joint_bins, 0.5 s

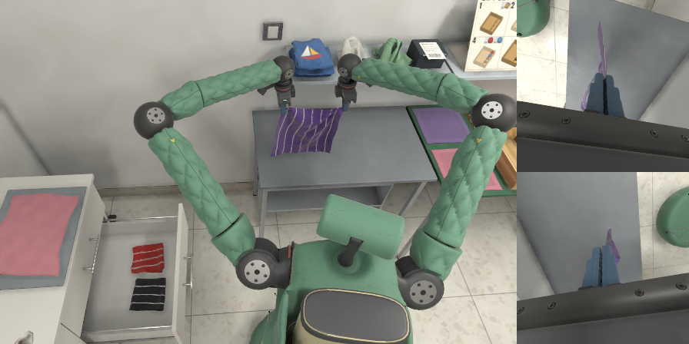R joints 139 18 -128 94 -50 79 132, 762 -28 1070, 4 -13 -99, -97 -23 -1, 2. L joints 139 45 -123 107 124 -80 -28, 711 219 1068, 3 -10 -99, 98 20 1, 2. Torso joints 457. Base. Camera -419 222 2120, 61 5 -79, 12 -99 3

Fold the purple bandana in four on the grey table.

125 132 132 137 99 113 148 8 129 126 124 135 97 135 140 0 127 128 128 128
